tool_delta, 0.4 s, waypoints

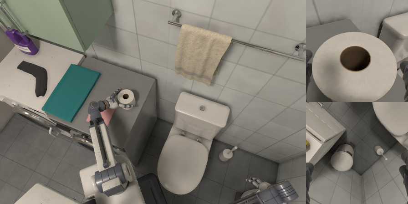R 480 1132 45, 0 100 0, -38 0 92, 126, tips 0 -75 146, 12 74 147, -12 74 147. L -224 1279 652, 68 50 53, 61 0 -79, 126, tips 0 75 145, 12 -74 147, -12 -74 147. Camera 2214, -3 90 44, 100 3 0

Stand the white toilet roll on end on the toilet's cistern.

R500500500 L490498528500500500500
